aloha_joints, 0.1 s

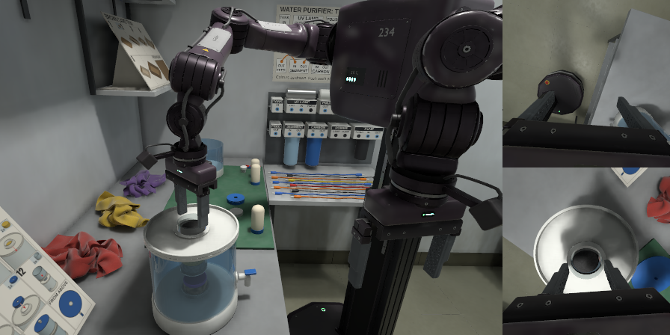R joints 96 9 -115 69 -69 13 -46, 556 -47 1002, 0 0 -100, 30 -95 0, 61. L joints 124 66 -135 123 -72 4 -147, 383 300 1047, 0 0 -100, 94 -33 0, 110. Torso joints 856. Base. Camera 726 469 1322, -48 -80 -36, -86 50 3
[2.172, 1.158, -2.363, 2.151, -1.251, 0.070, -2.570, 1.00, 1.669, 0.155, -2.004, 1.199, -1.209, 0.235, -0.807, 0.56, 0.856, 0.000, 0.000, 0.000]

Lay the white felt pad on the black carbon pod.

[2.172, 1.158, -2.363, 2.152, -1.251, 0.070, -2.570, 1.00, 1.669, 0.155, -2.004, 1.199, -1.209, 0.235, -0.807, 0.56, 0.856, 0.000, 0.000, 0.000]
